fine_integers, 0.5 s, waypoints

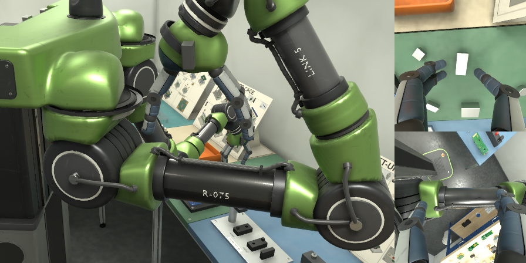R 234 -245 1433, 11 8 -99, 98 -19 10, 126, tips 0 -73 146, 12 74 147, -12 74 147. L 467 667 892, 0 2 -100, 96 28 0, 51, tips 0 35 145, 12 -34 147, -12 -33 147. Base. Camera 194 -786 1661, 7 91 -40, 100 -5 6
23415,-24526,143285,24058,19909,2121,12610,0,-7337,14620,1151,7362,14675,-1151,7361,14675,46710,66683,89152,-18825,-25023,-193,5133,0,3476,14535,1151,-3392,14657,-1152,-3342,14688,0,0,0

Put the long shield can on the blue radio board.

23386,-24630,143260,24049,19910,2134,12610,0,-7370,14607,1151,7361,14675,-1152,7361,14675,46719,66882,87952,-18808,-25130,-5,4572,0,2976,14535,1152,-2892,14658,-1151,-2842,14688,5,-25,0
